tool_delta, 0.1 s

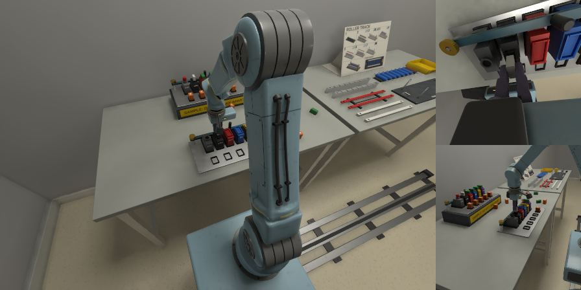R -6 509 515, 0 100 1, 94 0 35, 11. Base. Head -20 50. Camera 616, 0 77 64, 100 0 0

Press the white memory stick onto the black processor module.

R499502509500499499489
